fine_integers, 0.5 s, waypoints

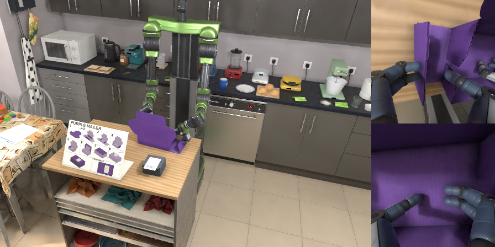R 522 -47 5, 21 1 -98, -6 -100 -2, 40, tips 0 -29 130, 12 28 131, -12 27 130. L 541 159 56, 0 -26 -97, -6 -96 26, 42, tips 0 29 129, 12 -29 132, -12 -31 133. Base. Camera 2192 637 1249, -82 -22 -52, -28 96 4
52188,-4721,511,-31115,967,-3228,3981,0,-2939,12999,1151,2766,13074,-1152,2737,12982,54098,15861,5579,28790,-870,49,4182,0,2883,12939,1152,-2949,13206,-1152,-3070,13320,0,0,0

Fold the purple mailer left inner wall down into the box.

52024,-4731,-723,-30977,950,-3270,4548,0,-2946,13023,1151,2827,13080,-1152,3935,13883,53369,20710,3140,26602,-162,2529,4017,0,2853,12927,1151,-2778,12988,-1151,-2844,13086,-6,0,-2
